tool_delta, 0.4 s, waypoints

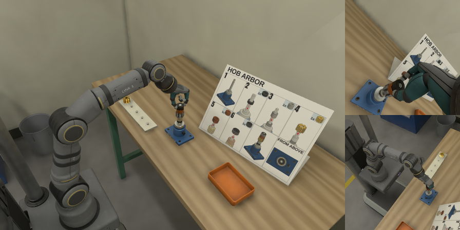R 38 618 784, 2 100 -1, 90 -2 44, 14, tips 13 20 104, 13 58 105, 6 36 55. Base. Camera 781, 1 65 76, 100 -1 0

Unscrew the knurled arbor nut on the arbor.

R500500499500501440486t500508498i502491498m500501498
